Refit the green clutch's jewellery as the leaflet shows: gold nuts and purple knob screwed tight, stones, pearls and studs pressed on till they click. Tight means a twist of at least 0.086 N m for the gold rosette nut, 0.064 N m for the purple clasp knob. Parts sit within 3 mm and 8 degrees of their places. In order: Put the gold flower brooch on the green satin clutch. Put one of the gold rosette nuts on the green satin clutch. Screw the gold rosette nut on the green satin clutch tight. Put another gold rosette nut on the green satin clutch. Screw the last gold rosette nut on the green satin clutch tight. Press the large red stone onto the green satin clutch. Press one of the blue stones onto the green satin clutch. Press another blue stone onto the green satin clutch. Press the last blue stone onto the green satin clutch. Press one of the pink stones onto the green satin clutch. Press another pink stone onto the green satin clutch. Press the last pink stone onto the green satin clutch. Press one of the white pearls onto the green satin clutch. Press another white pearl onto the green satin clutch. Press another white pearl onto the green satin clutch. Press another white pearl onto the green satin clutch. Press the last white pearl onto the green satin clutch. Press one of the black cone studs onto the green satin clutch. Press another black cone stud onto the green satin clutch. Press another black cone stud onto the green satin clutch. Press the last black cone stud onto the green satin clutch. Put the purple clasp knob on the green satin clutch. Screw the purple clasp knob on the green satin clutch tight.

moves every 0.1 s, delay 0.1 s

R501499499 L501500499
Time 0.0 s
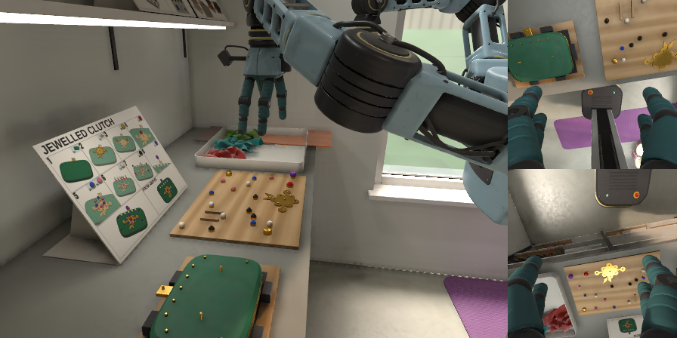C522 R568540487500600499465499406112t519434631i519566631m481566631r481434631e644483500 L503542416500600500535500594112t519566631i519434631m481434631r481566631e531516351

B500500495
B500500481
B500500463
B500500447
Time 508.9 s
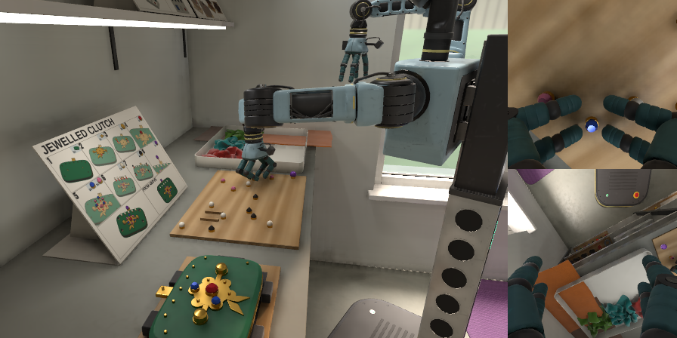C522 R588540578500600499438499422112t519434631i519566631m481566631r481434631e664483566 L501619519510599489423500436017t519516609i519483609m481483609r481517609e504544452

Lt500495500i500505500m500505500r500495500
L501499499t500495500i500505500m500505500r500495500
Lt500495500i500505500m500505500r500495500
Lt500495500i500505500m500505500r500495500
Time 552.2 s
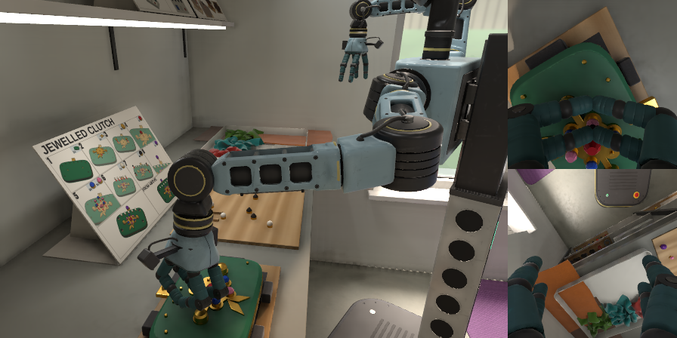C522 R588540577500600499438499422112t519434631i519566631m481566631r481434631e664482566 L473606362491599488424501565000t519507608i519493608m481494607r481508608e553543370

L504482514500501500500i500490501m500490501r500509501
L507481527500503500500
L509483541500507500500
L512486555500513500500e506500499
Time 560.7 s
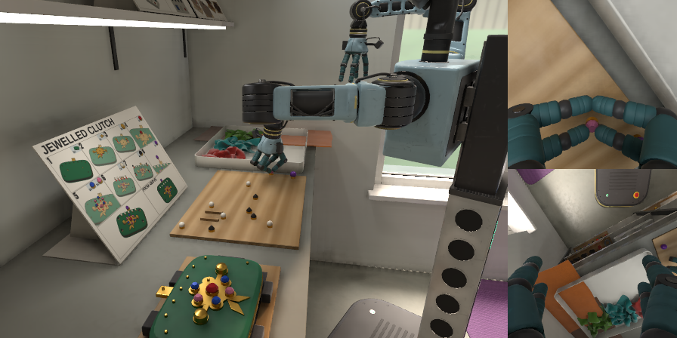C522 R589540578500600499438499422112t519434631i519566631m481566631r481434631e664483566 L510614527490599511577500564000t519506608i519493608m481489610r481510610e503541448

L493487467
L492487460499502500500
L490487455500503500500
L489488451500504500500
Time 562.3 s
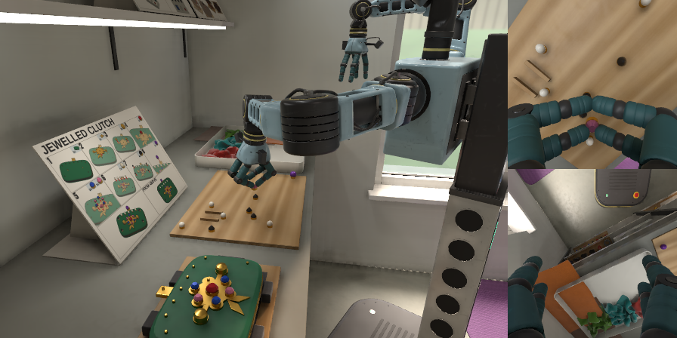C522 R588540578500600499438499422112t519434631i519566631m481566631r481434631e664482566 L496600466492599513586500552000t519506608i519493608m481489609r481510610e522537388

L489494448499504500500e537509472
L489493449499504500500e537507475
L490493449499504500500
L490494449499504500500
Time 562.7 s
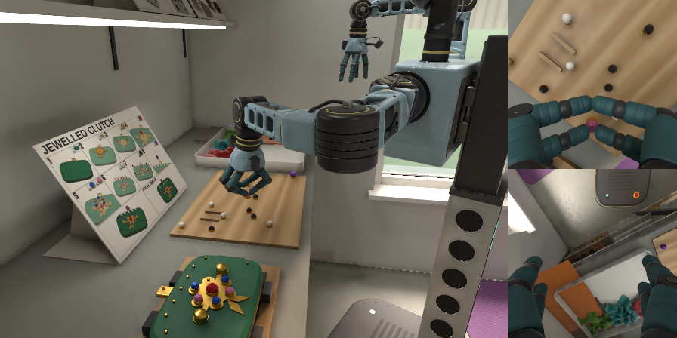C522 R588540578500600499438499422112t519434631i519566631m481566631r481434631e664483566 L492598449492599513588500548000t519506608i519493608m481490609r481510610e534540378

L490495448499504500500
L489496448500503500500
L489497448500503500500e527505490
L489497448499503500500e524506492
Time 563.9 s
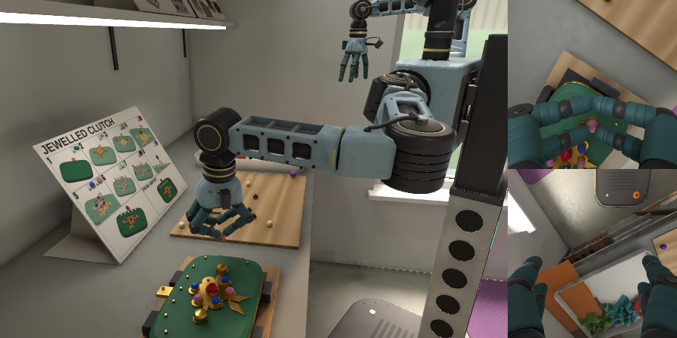C522 R588540577500600499438499422112t519434631i519566631m481566631r481434631e664483566 L481597398495599514593500536000t519506608i519493608m481490609r481510610e557543369

L491509459e498500500
L494514469499502500500
L496517479
L498517489
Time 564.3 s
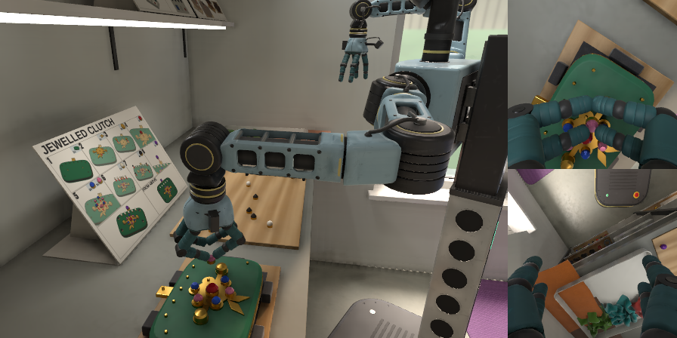C522 R588540577500600499438499422112t519434631i519566631m481566631r481434631e664483566 L478600386495599514594500533000t519506608i519493608m481490609r481510610e556544369

L500515494
L501509498m500502499r500498499
hold
L501501500
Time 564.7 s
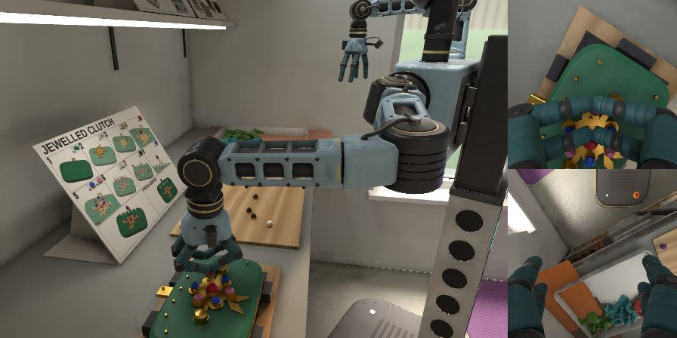C522 R588540577500600499438499422112t519434631i519566631m481566631r481434631e664484566 L477605383495599514594500533000t519506608i519493608m481493607r481507607e555544369

hold
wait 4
L501499502
hold
hold
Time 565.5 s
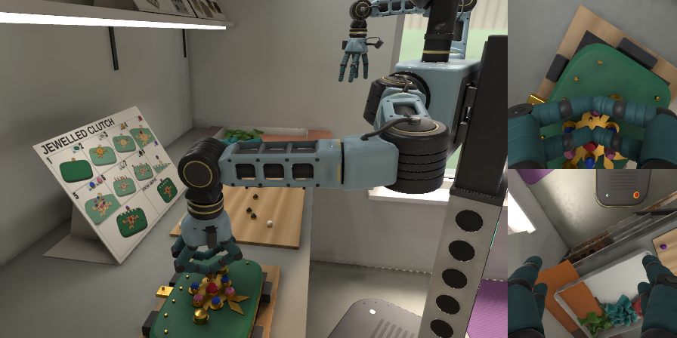C522 R588540577500600499438499422112t519434631i519566631m481566631r481434631e664483566 L477605384495599513594500533000t519506608i519493608m481493607r481507607e555544369

hold
L502498500
hold
hold
L501498500t500499500i500501499m500501500r500499500
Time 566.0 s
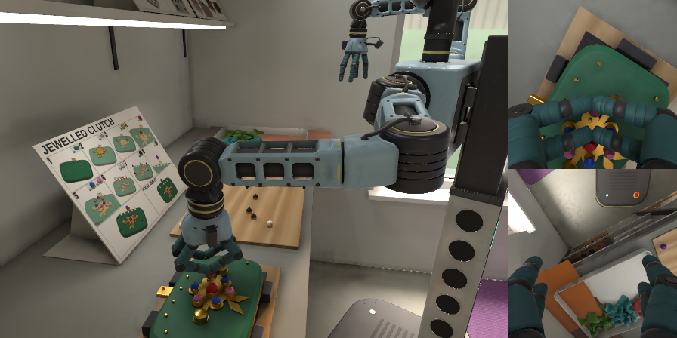C522 R588540577500600499438499422112t519434631i519566631m481566631r481434631e664483566 L477605384495599513594500533000t519506608i519493608m481493607r481507607e556544369

L501497500t500504501i500497500m500496501r500504501
L500495501t500509501i500492501m500492502r500509502
L500494501500498501500t500510501i500490501m500490502r500510502
L499494501499486503500m500493501r500507501
L498494500498473504500e511503498
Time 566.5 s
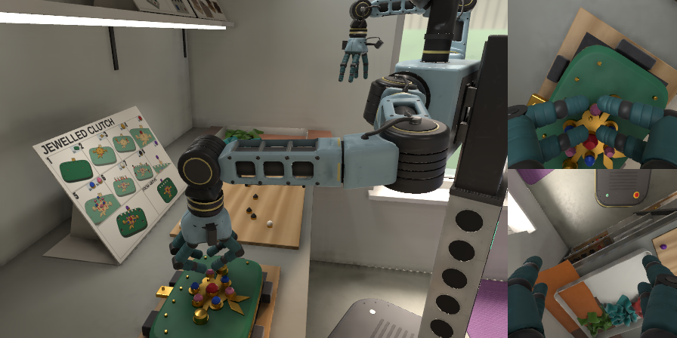C522 R588540577500600499438499422112t519434631i519566631m481566631r481434631e664484566 L477604384495599513594500534010t519514609i519487609m481487609r481513609e556543369

L497495500497463506500e512503498
L497495500497459507500e512503498
L497495500496458507500e509500499
L497496500497457507500e507499499
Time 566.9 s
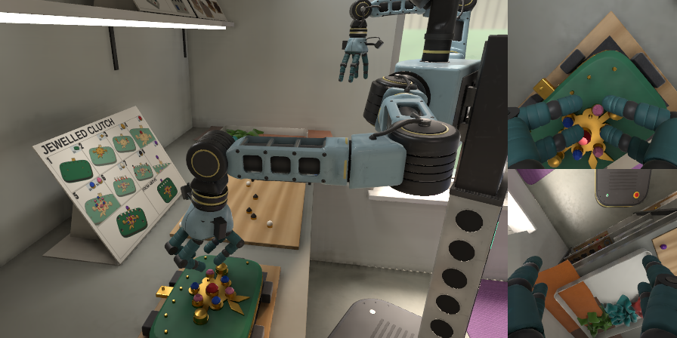C522 R588540577500600499438499422112t519434631i519566631m481566631r481434631e664483566 L476602384486599507577507563018t519517609i519483609m481483609r481517609e559544369

L497496499497457507500e505499499
L498497498497457507500e503499499
L499497498496457507500e499499500
L500497498496457507500e495499501
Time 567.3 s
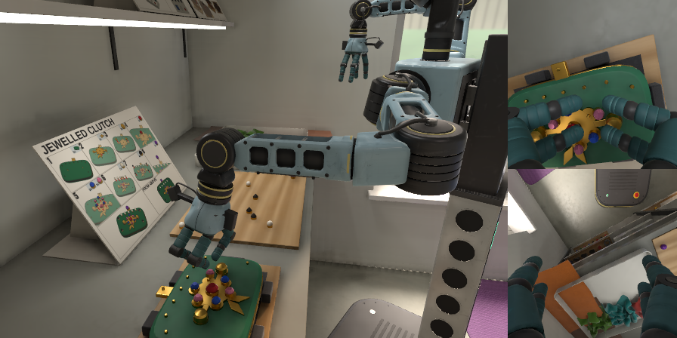C522 R588540577500600499438499422112t519434631i519566631m481566631r481434631e664483566 L474601383478597494538514591018t519517609i519483609m481483609r481517609e560544368

L500498498496457507500e493499501
L501499498496457507500e490500502
L502499498496457507500e488500502
L503499498496458507500e487500503
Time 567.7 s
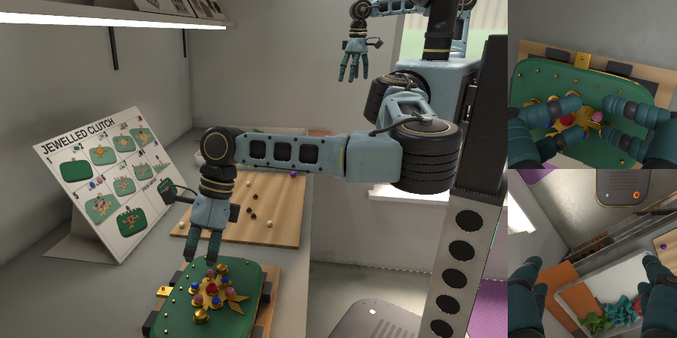C522 R588540577500600499438499422112t519434631i519566631m481566631r481434631e664483566 L474601382477595479491519598018t519517609i519483609m481483609r481517609e559544369

L503501498497463506500
L503501498498471505500
L502502499498482503500
hold
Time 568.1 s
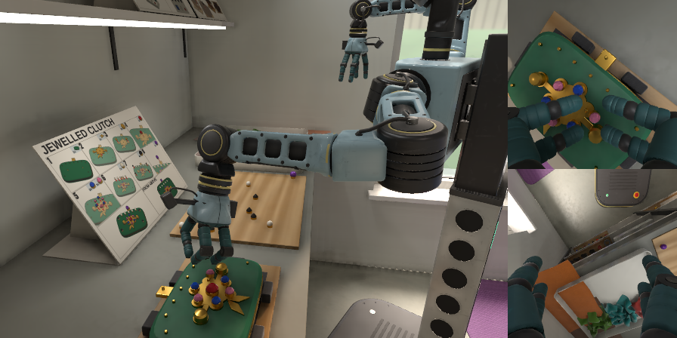C522 R588540577500600499438499422112t519434631i519566631m481566631r481434631e664482566 L475601381482593467450520584018t519517609i519483609m481483609r481517609e555543370

hold
hold
hold
L501501500
L501504500
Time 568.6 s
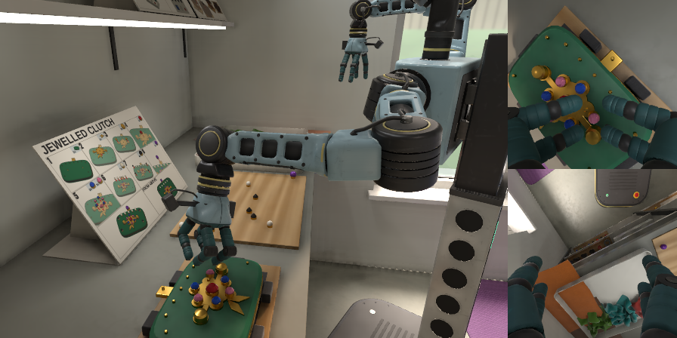C522 R588540577500600499438499422112t519434631i519566631m481566631r481434631e664482566 L475602381484592465443521580018t519517609i519483609m481483609r481517609e553543370

L501506499
L501508498
L501510498
L501511498
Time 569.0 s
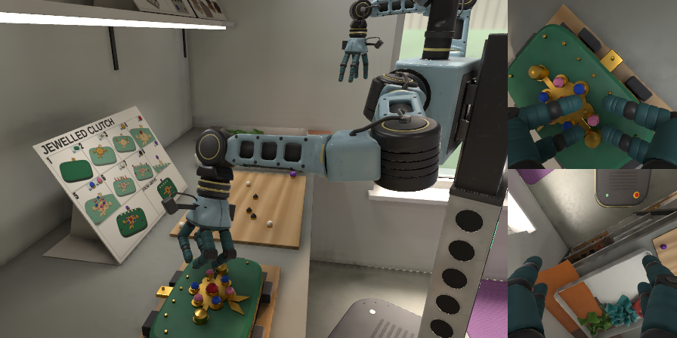C522 R588540577500600499438499422112t519434631i519566631m481566631r481434631e664482566 L475603381484592465443521580018t519517609i519483609m481483609r481517609e553543370

L501509499
L501506500
L501503500
hold
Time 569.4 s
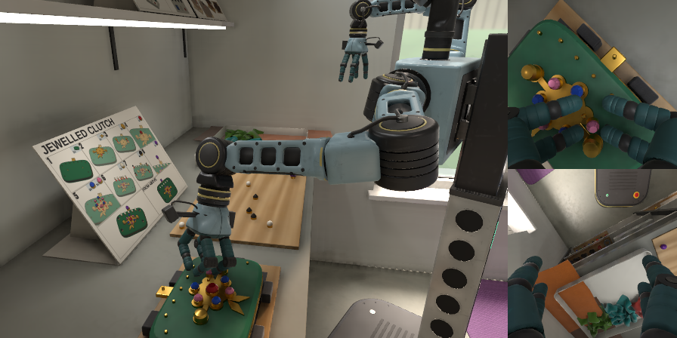C522 R588540577500600499438499422112t519434631i519566631m481566631r481434631e664482566 L475607380484592465443521580018t519517609i519483609m481483609r481517609e553543370

hold
hold
Lt500495500i500505500m500505500r500495500
hold
Lt500495500i500505500m500505500r500495500
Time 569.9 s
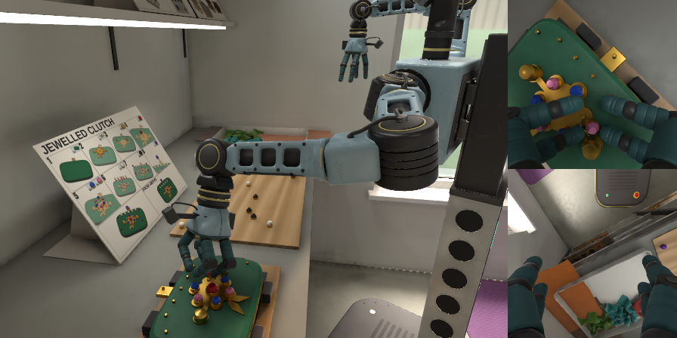C522 R588540577500600499438499422112t519434631i519566631m481566631r481434631e664482566 L475607380484592465443521580014t519514609i519485609m481485609r481515609e553543370

Lt500495500i500505500m500505500r500495500
Lt500495500i500505500m500505500r500495500
Lt500495500i500505500m500500499r500500499
Lt500495500i500505500m500499499r500501499
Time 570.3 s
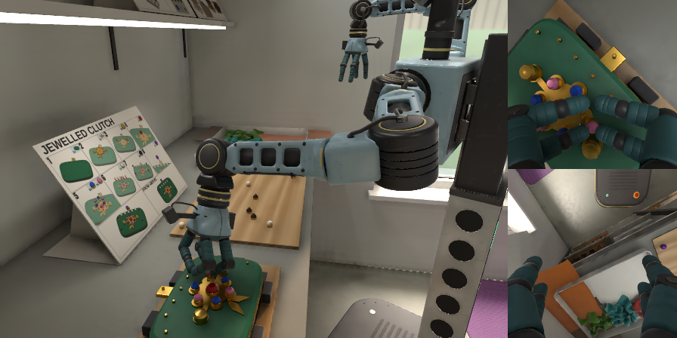C522 R588540577500600499438499422112t519434631i519566631m481566631r481434631e664482566 L475607380484592465443521580001t519508609i519490609m481489610r481511610e553543370

Lt500500499i500501500m500502499r500498499
Lt500499498i500502498m500505498r500495498
Li500503497m500506497r500494497
hold
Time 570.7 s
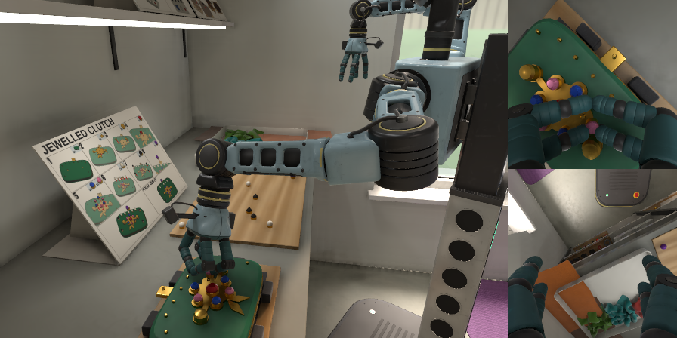C522 R588540577500600499438499422112t519434631i519566631m481566631r481434631e664482566 L475607380484592465443521580000t519507608i519493609m481489609r481511609e553543370

hold
Lr500495497
hold
hold
hold
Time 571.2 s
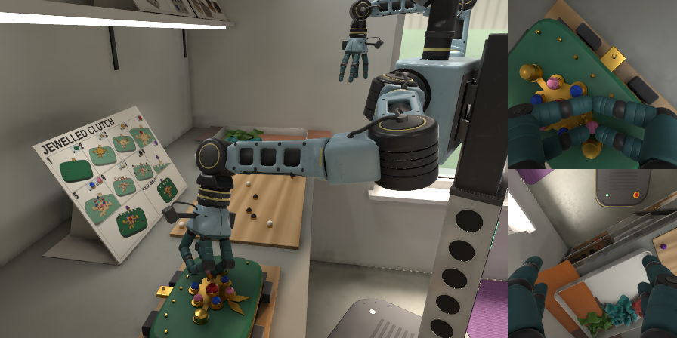C522 R588540577500600499438499422112t519434631i519566631m481566631r481434631e664482566 L475607380484592465443521580000t519506608i519493608m481490609r481510609e553543370

L500498500
L500495500
L500493500
L501491500e501503500
L501491500
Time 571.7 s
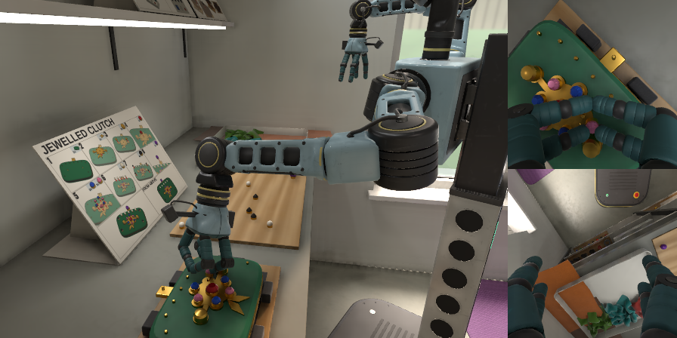C522 R588540577500600499438499422112t519434631i519566631m481566631r481434631e664482566 L474606380484592465443521580000t519506608i519493608m481490609r481510609e553543370

L501492500
L501494499
hold
hold
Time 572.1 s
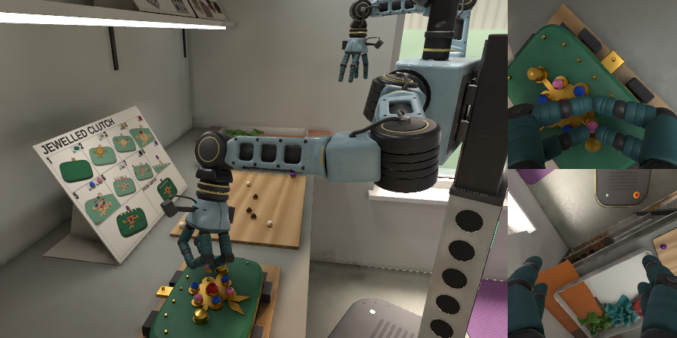C522 R588540577500600499438499422112t519434631i519566631m481566631r481434631e664483566 L474604380484592465443521580000t519506608i519493608m481490609r481510609e553543370

L501499500
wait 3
L501498500
L501497501501505499500
L501496501501510498500
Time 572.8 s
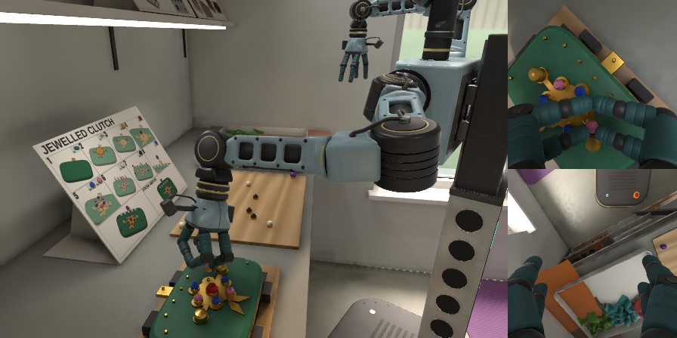C522 R588540577500600499438499422112t519434631i519566631m481566631r481434631e664482566 L474603380484592465443521580000t519506608i519493608m481490609r481510609e553543370

L501497501501516497500
L500497502502520497500
L500497502502522496500e508501498
L500497502502523496500e508502498
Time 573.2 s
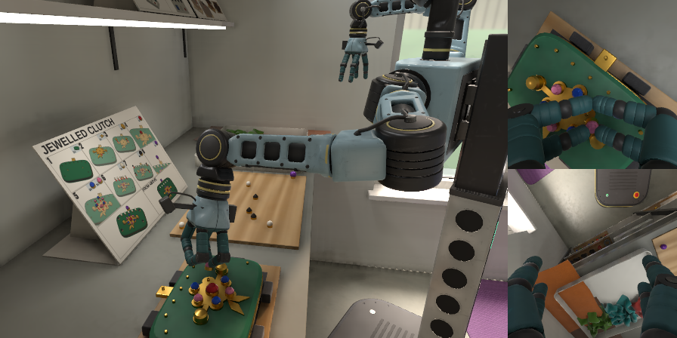C522 R588540577500600499438499422112t519434631i519566631m481566631r481434631e664482566 L474603380481593469459521589000t519506608i519493608m481490609r481510609e555543370

L500497502502523496500e508502498
L500498502502523496500e506501499
L500498502502523496500
L501499502502523496500
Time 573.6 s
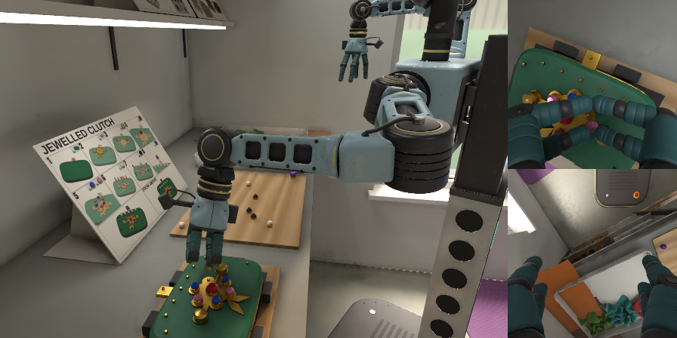C522 R588540577500600499438499422112t519434631i519566631m481566631r481434631e664483566 L474602381479595477484520597000t519506608i519493608m481490609r481510609e557543369

L502499502502523496500
L502499501502523496500
L502499501502523496500e504501499
L502499501502523496500e501502500
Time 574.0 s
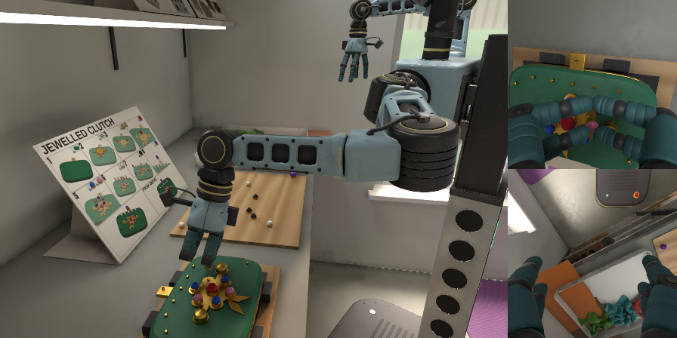C522 R588540577500600499438499422112t519434631i519566631m481566631r481434631e664482566 L474602382478596484511518598000t519506608i519493608m481490609r481510609e558543369

L502500501502523496500e501502500
L502500501502523496500
L503501501502523496500
L503501501501523496500
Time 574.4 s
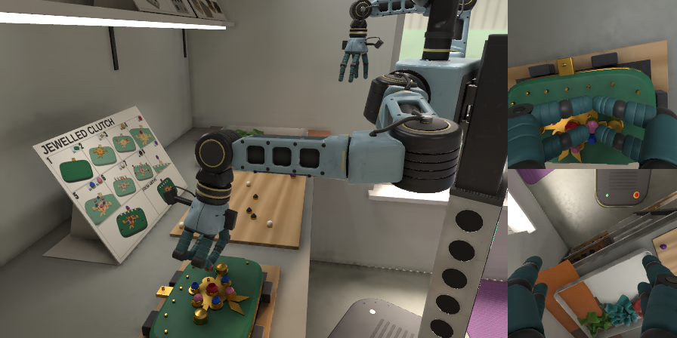C522 R588540577500600499438499422112t519434631i519566631m481566631r481434631e664483566 L474602382480598492536515592000t519506608i519493608m481490609r481510609e559543369

L503501501501523496500
L503501501502523495500e496502501
L503501501502523495500
L503501501502523495500
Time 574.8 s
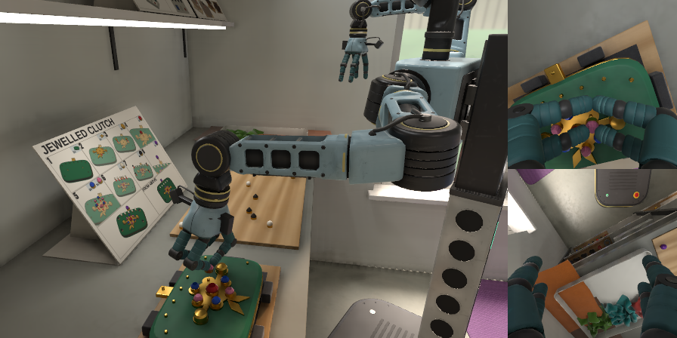C522 R588540577500600499438499422112t519434631i519566631m481566631r481434631e664483566 L475603383483599498560511579000t519506608i519493608m481490609r481510609e559542369

L503501501502523496500
L504501501502523496500
L504502501502523496500
L504502501502523496500e494501501
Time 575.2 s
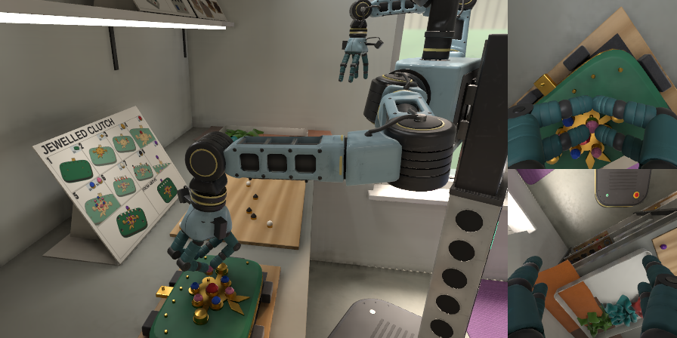C522 R588540577500600499438499422112t519434631i519566631m481566631r481434631e664482566 L476604383489599504579506561000t519506608i519493608m481490609r481510609e557542369

L504502501501522496500e492502502
L504502501501520496500e493503502
L503502501501514497500
hold
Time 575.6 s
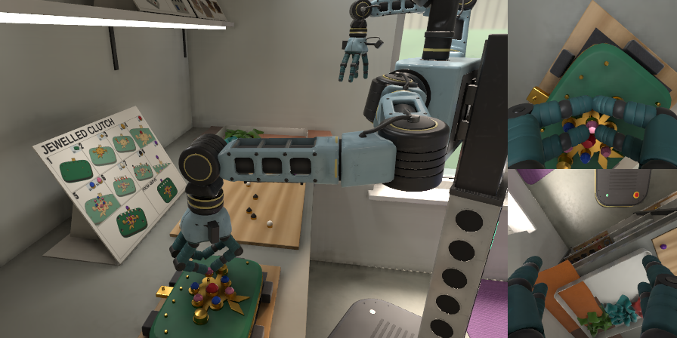C522 R588540577500600499438499422112t519434631i519566631m481566631r481434631e664482566 L477605383495600508591501541000t519506608i519493608m481490609r481510609e555543369

L502501500
L502501500500501500500
hold
hold
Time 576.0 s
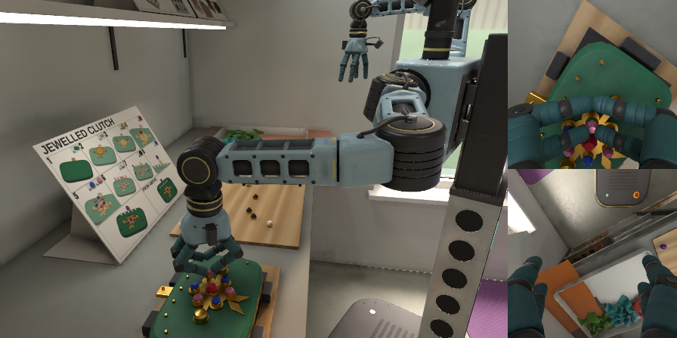C522 R588540577500600499438499422112t519434631i519566631m481566631r481434631e664482566 L477605384496600509593500537000t519506608i519493608m481490609r481510609e554543370

hold
L500500500
L499501499
L499502499
L500503499
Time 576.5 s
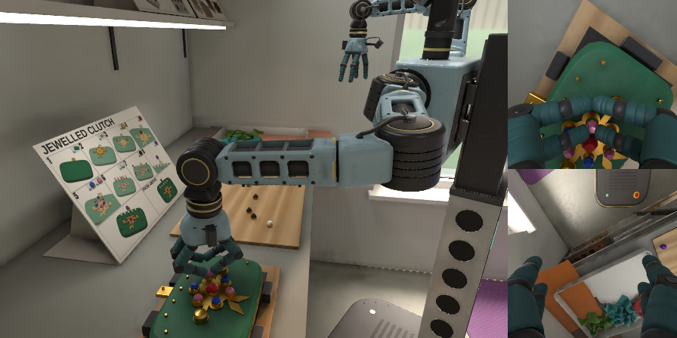C522 R588540577500600499438499422112t519434631i519566631m481566631r481434631e664482566 L477606383496600509593500536000t519506608i519493608m481490609r481510609e554543370

L501503500
L501502500
hold
L501500500
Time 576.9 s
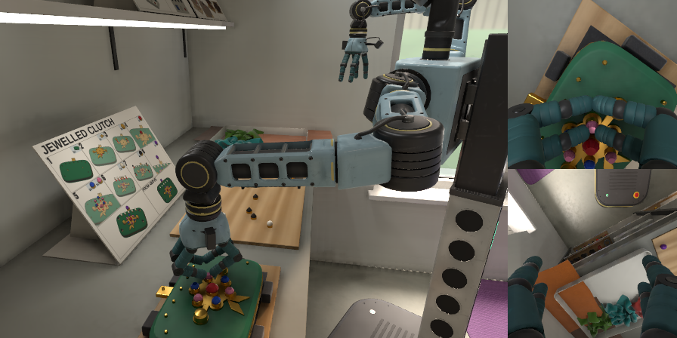C522 R588540577500600499438499422112t519434631i519566631m481566631r481434631e664482566 L476607383496600509593500537000t519506608i519493608m481490609r481510609e554543370

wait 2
L502501500t500498498i500503497m500506496r500494496
L502502501
L502504501r500493496
L501505501t500498499i500503498
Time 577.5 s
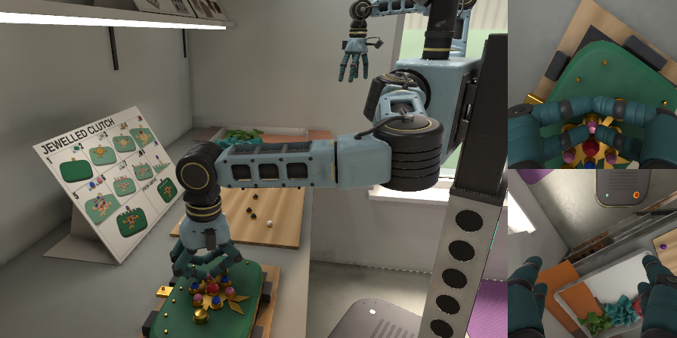C522 R588540577500600499438499422112t519434631i519566631m481566631r481434631e664482566 L476608383496600509593500537000t519506608i519494607m481490609r481510609e554543370

L501505500m500507496
L501505500
hold
hold
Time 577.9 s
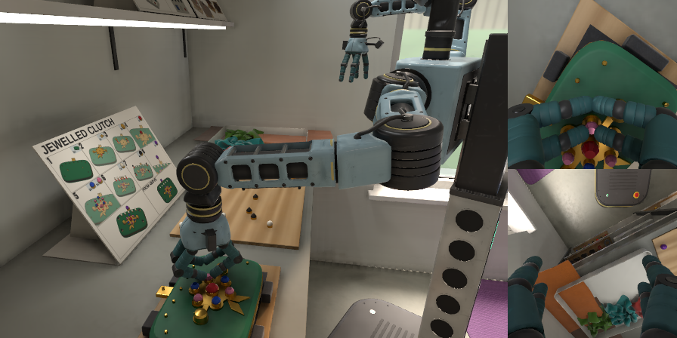C522 R589540578499600499438499422112t519434631i519566631m481566631r481434631e664482566 L477608383496600508593501536000t519506608i519494607m481489609r481510609e553543370

L501503500r500494497
L501501500
L501499500
L501497500
L502496500
L502495500r500494496
